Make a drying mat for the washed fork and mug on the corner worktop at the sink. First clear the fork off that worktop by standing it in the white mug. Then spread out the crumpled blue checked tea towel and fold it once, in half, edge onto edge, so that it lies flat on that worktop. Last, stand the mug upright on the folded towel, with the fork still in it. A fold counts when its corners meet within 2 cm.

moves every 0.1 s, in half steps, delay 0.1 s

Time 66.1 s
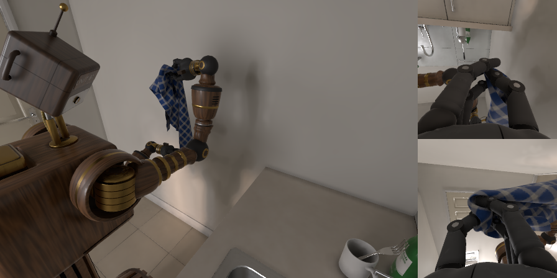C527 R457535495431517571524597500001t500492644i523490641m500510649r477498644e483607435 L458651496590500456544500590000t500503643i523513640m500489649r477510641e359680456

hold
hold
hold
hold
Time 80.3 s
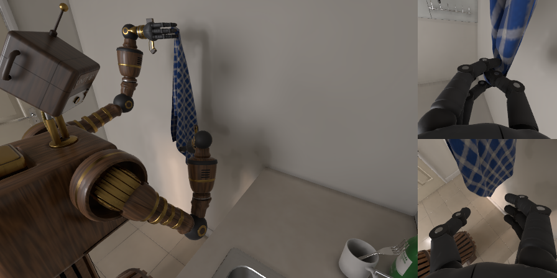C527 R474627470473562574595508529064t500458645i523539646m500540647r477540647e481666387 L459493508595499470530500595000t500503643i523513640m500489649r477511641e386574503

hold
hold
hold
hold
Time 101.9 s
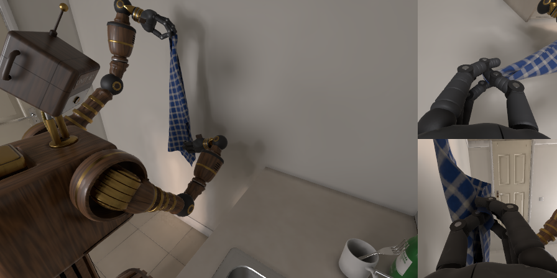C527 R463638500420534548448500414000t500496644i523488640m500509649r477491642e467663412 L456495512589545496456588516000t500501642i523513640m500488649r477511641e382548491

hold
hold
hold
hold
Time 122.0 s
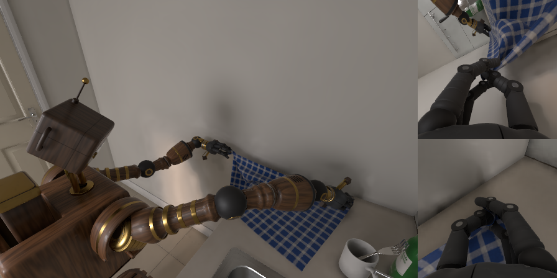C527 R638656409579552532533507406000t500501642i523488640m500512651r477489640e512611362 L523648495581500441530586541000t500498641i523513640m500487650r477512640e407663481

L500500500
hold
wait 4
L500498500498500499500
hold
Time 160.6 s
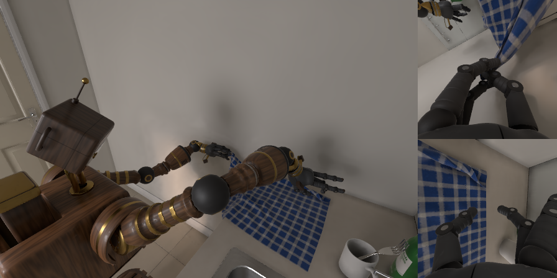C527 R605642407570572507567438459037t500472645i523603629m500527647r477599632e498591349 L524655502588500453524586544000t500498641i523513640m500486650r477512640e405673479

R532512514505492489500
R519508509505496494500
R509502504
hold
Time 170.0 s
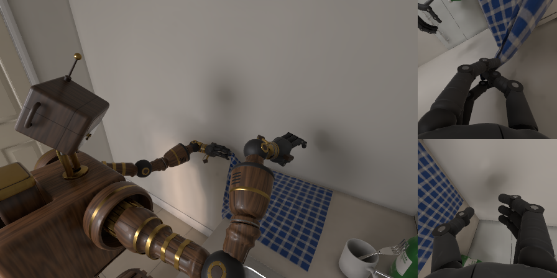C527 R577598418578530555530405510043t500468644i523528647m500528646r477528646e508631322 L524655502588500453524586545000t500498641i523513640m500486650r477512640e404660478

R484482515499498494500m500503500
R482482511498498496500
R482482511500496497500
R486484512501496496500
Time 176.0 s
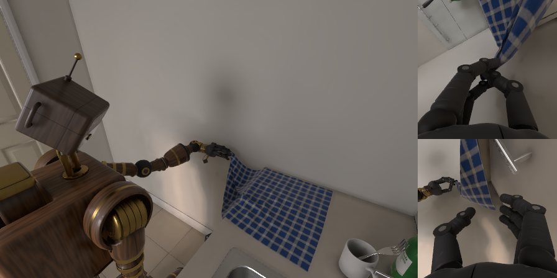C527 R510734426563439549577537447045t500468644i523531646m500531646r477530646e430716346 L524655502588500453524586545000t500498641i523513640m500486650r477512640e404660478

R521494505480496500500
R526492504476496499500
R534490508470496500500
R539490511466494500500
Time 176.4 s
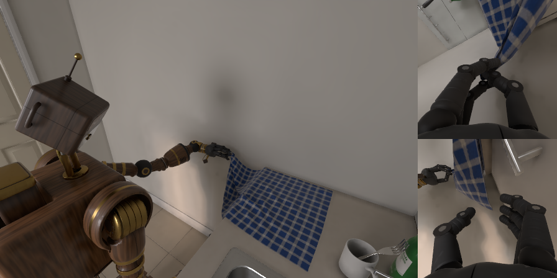C527 R516733428561449561578527444045t500468644i523531646m500531646r477530646e434713339 L524655502588500453524586545000t500498641i523513640m500486650r477512640e404660478

R538488513466494500500
R533484516469496502500
R519480529482498501500t500503500i500498500m500498500r500498500
R505474541i500497500m500497500r500497500
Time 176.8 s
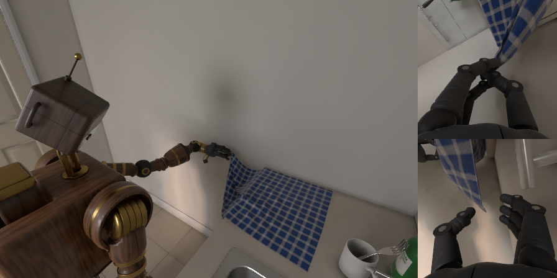C527 R522730432559464573580515442045t500468644i523531646m500531646r477530646e440710332 L524655502588500453524586545000t500498641i523513640m500486650r477512640e404660478

R499476542t500505500m500498500
R498482533t500512497i500493499m500494499r500493499
R497488520t500501500i500499500m500499500r500499500
R499492512t500509498i500495499m500494499r500495499
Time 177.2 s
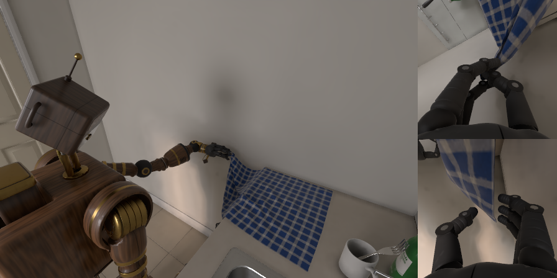C527 R522726440559464572580514442033t500476643i523526646m500526646r477525646e439712336 L524655502588500453524586545000t500498641i523513640m500486650r477512640e404660478

R498496506t500498502i500499501m500498501r500499501
Rt500505500i500497500m500498500r500497500
Rt500497502i500500501m500500501r500500501
Rt500502501i500497500m500497500r500497500
Rt500503500i500496500m500496500r500495500
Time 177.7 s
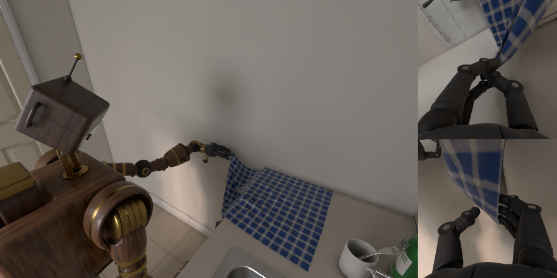C527 R522725441559464573580514442030t500476645i523524647m500524646r477524647e439712336 L524655502588500453524586545000t500498641i523513640m500486650r477512640e404660478

Rt500505500i500495500m500495500
Rt500505500i500495500m500496500r500495500
Rt500505500i500495500m500496500r500495500
Rt500504500i500495500m500496500r500495500
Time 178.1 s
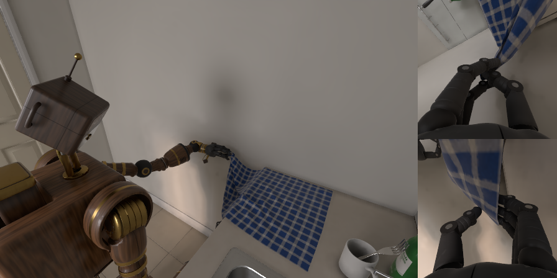C527 R522725441559464573580514442020t500481645i523518647m500519646r477518646e439712336 L524655502588500453524586545000t500498641i523513640m500486650r477512640e404660478

Rt500505500i500495500m500496500r500495500
Rt500505500i500495500m500496500r500495500
Ri500495500m500496500r500495500
Rt500505500i500495500m500496500r500495500
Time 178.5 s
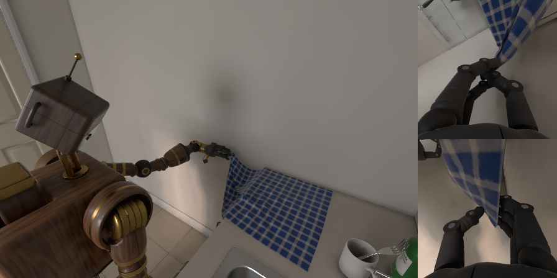C527 R522725441559464573580514442010t500486645i523513647m500515646r477512647e439712336 L524655502588500453524586545000t500498641i523513640m500486650r477512640e404660478

Rt500505500i500495500m500496500r500495500
Ri500495500m500495500r500495500
Rt500505500i500495500r500495500
Rt500505500i500495500m500495500r500495500
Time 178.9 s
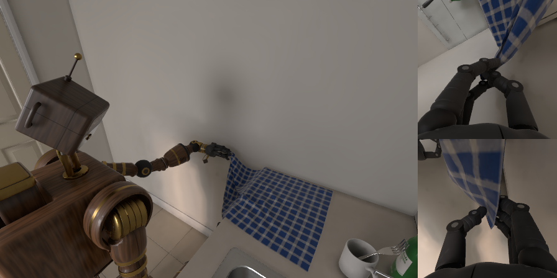C527 R522725441559464573580514442001t500491645i523507647m500510646r477507647e439712336 L524655502588500453524586545000t500498641i523513640m500486650r477512640e404660478

Ri500495500m500495500r500495500
Rt500505500i500495500r500495500
Rt500506499i500495500m500493499
Rt500503499i500499500m500497499r500499500
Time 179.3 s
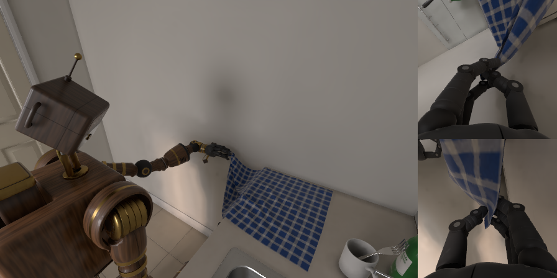C527 R522725441559464573580514442000t500492646i523502647m500509648r477501647e439712336 L524655502588500453524586545000t500498641i523513640m500486650r477512640e404660478

Rt500514493i500494497m500490496r500494497
Rt500524486i500489494m500484493r500488494
Rt500531480i500485492m500480491r500485492
Rt500529481i500489494
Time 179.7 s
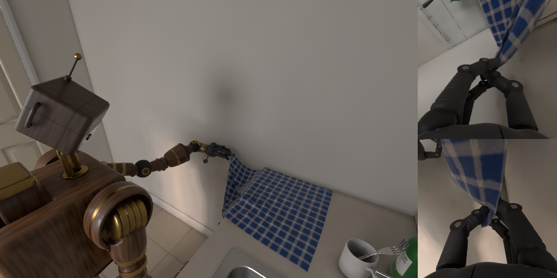C527 R522725441559464573580514442000t500496645i523493642m500511648r477492642e439712336 L524655502588500453524586545000t500498641i523513640m500486650r477512640e404660478

Rr500494497
Ri500498499r500499499
Rt500521485m500475489
Rm500474489
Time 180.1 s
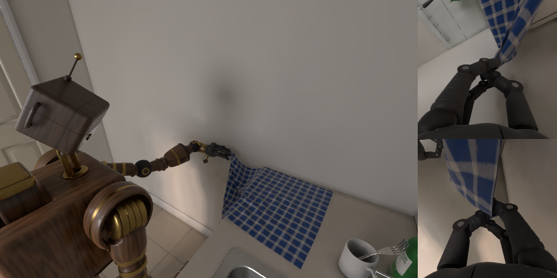C527 R522725441559464573580514442000t500503642i523487639m500515650r477486639e439712336 L524655502588500453524586545000t500498641i523513640m500486650r477512640e404660478

hold
hold
hold
Rm500472488
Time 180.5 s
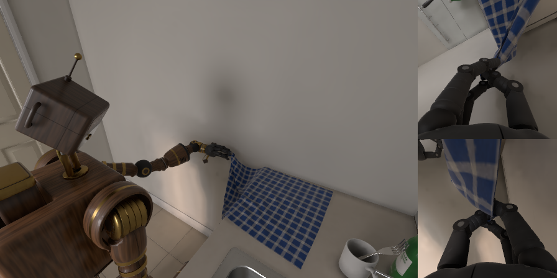C527 R522725441559464573580514442000t500504641i523487639m500516650r477487639e439712336 L524655502588500453524586545000t500498641i523513640m500486650r477512640e404660478

Ri500499500
Rt500519487
hold
hold
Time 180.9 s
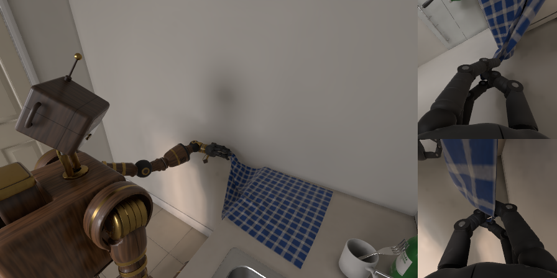C527 R522725441559464573580514442000t500504642i523486639m500516650r477487639e439712336 L524655502588500453524586545000t500498641i523513640m500486650r477512640e404660478

hold
hold
hold
hold
hold
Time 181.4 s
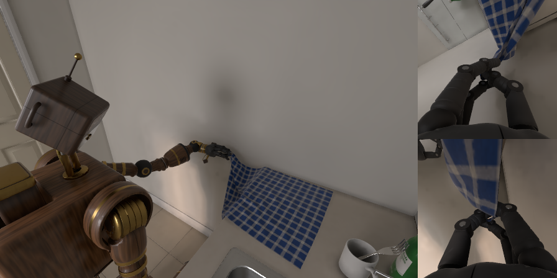C527 R522725441559464573580514442000t500504642i523486639m500517650r477487639e439712336 L524655502588500453524586545000t500498641i523513640m500486650r477512640e404660478

hold
hold
hold
hold
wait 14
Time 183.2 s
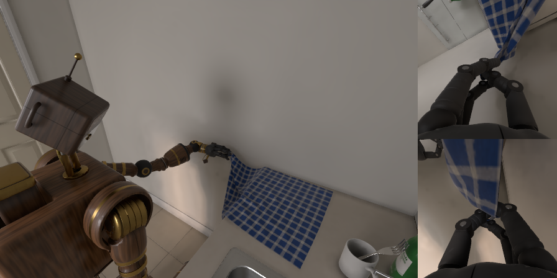C527 R522725441559464573580514442000t500505642i523486639m500518651r477487639e439712336 L524655502588500453524586545000t500498641i523513640m500486650r477512640e404660478

hold
Rm500469487
hold
hold
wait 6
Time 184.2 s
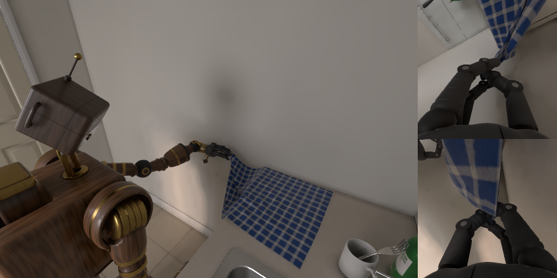C527 R522725441559464573580514442000t500507641i523486639m500518651r477487639e439712336 L524655502588500453524586545000t500498641i523513640m500486650r477512640e404660478

hold
hold
hold
hold
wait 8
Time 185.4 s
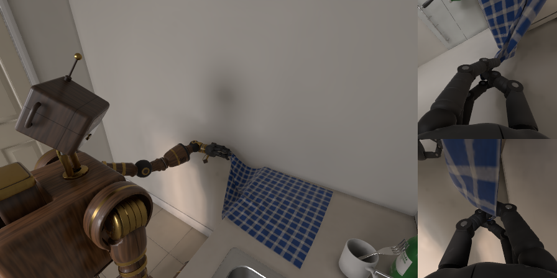C527 R522725441559464573580514442000t500507641i523486639m500519651r477487639e439712336 L524655502588500453524586545000t500498641i523513640m500486650r477512640e404660478

hold
hold
hold
hold
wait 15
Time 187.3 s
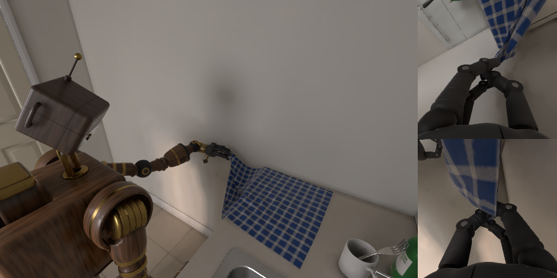C527 R522725441559464573580514442000t500507641i523486639m500519651r477487639e439712336 L524655502588500453524586545000t500498641i523513640m500486650r477512640e404660478

hold
hold
hold
hold
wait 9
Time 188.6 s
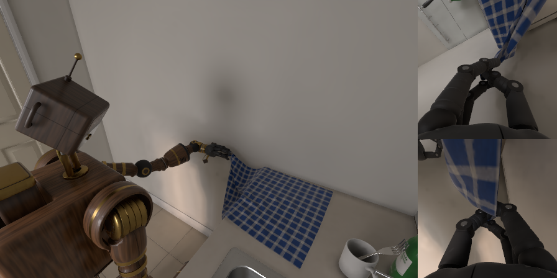C527 R522725441559464573580514442000t500506641i523486639m500518651r477487639e439712336 L524655502588500453524586545000t500498641i523513640m500486650r477512640e404660478

hold
hold
hold
hold
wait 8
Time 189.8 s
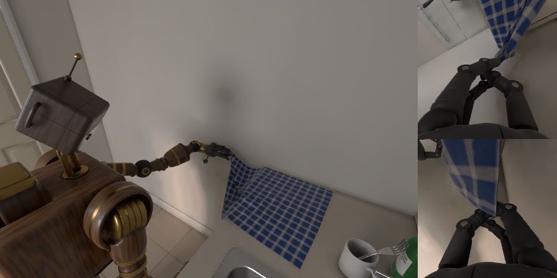C527 R522725441559464573580514442000t500507641i523486639m500519651r477487639e439712336 L524655502588500453524586545000t500498641i523513640m500486650r477512640e404660478

hold
hold
hold
hold
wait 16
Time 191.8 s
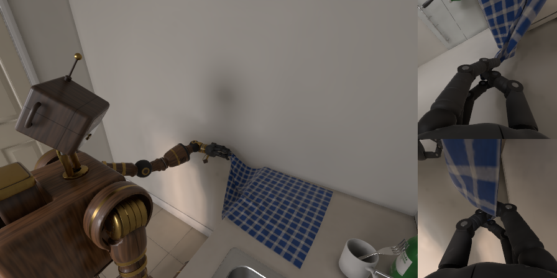C527 R522725441559464573580514442000t500507641i523486639m500519651r477487639e439712336 L524655502588500453524586545000t500498641i523513640m500486650r477512640e404660478

hold
hold
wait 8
R496496499502498504500
R491494499507496510500
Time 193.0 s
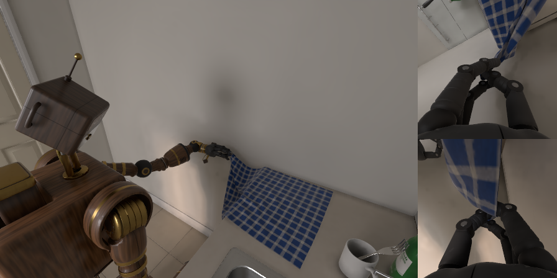C527 R522725441559464573580515442000t500507641i523486639m500519651r477487639e439712336 L524655502588500453524586545000t500498641i523513640m500486650r477512640e404660478

R481490499513492519500 L498496499
R472482497520488530500 L498492499502500501500
R461478496528484540500 L497486500502500504500
R452474495536480549500 L497482500504500505500
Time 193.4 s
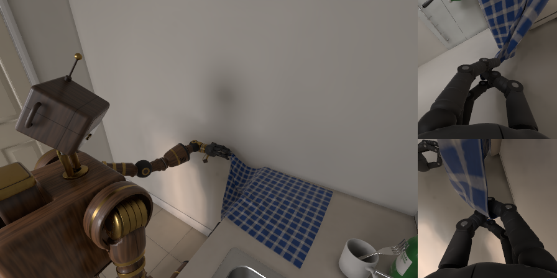C527 R517723440560466573579537452000t500506641i523486639m500518651r477487639e434711333 L524654502588501453523586545000t500498641i523513640m500486650r477512640e404660478

R443468493544476559500 L496476499504498508500
R438462494548474567500 L494468501506498509500
R436456493551474572500 L493462500507498510500
R440452494553474573500 L493456500508498513500
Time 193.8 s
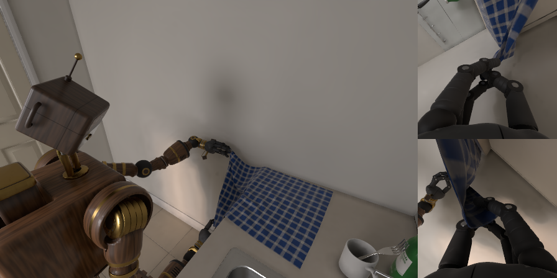C527 R504715439562471573556582485000t500507641i523486639m500518651r477487639e420709327 L523648502589508454517586549000t500498641i523513640m500486650r477512640e404660478

R449442495553476573500 L493454500508498513500
R461434496551480572500 L494452501508498513500
R469436495546484563500 L496456499508498513500
R474444496540486554500t500513490 L496458499509500511500
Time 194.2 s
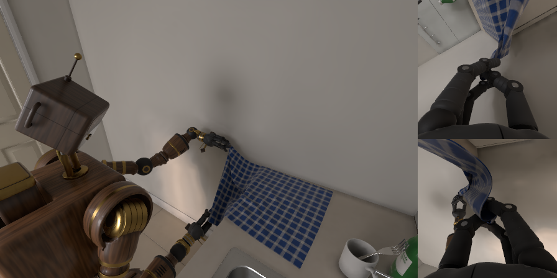C527 R494702438565477573503596527000t500509639i523486639m500518651r477487639e407705324 L521638503588520457507584554000t500498641i523513640m500486650r477512640e406654479

R480456497533488544500 L496466499506500509500
R484466498524492535500 L494474501504498508500
R488476499515494523500 L497482500504498505500
R494486498509496511500 L498488499502500504500
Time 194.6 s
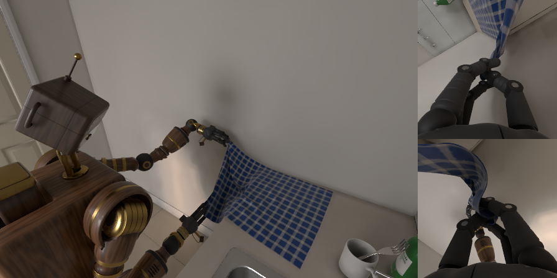C527 R489693437566482573471583547000t500509639i523486639m500518651r477487639e400703325 L520632503587528459501582558000t500498641i523513640m500486650r477512640e407649480

R498494499505498504500
R500498500502498501500
hold
hold
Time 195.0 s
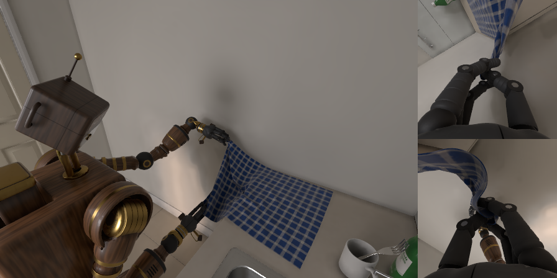C527 R489692437565482574467581549000t500509639i523486639m500518651r477487639e401703324 L520631502586529459500581558000t500498641i523513640m500486650r477512640e407648480

hold
hold
hold
R498498499
R498492499t500514491 L500500500
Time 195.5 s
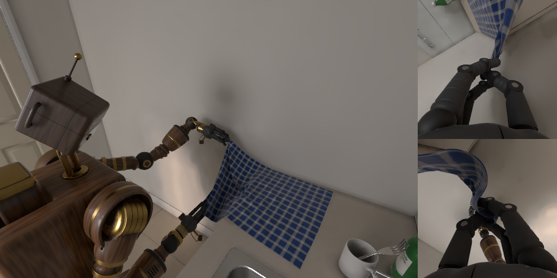C527 R489692437565482574467581549000t500508639i523486639m500518651r477487639e401703324 L520631502586529459500581558000t500498641i523513640m500486650r477512640e407649480

R500484500e495484504 Le500496497
R500476500e496472505 Le498490496
R501470498e499468502 Le496488495
R501470498500500500500e499470502 Le496490495
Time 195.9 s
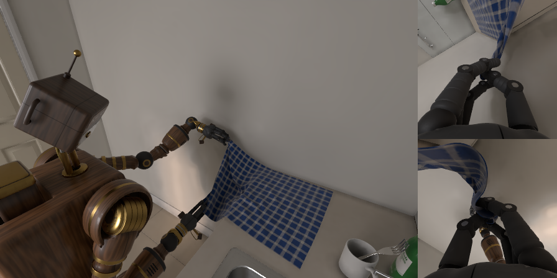C527 R489688437566482573467581549000t500509639i523486639m500518651r477487639e400698325 L520631503586529459500581558000t500498641i523513640m500486650r477512640e407647479

R500472500e499472502 Le496488495
R500478500e499478502 L500498500e498490496
R500486500e499488502 Le498494499
hold
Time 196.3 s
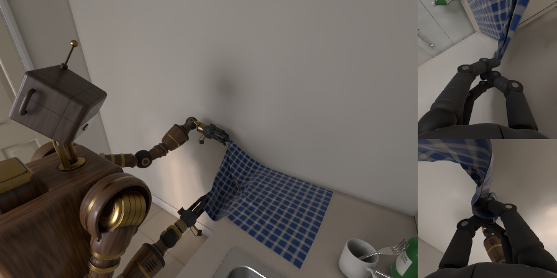C527 R489683437566482573467581549000t500510639i523486639m500519652r477487639e400693325 L520631502586529459500581558000t500498641i523513640m500486650r477512640e406644478

L500500500
hold
Lm500525489
hold
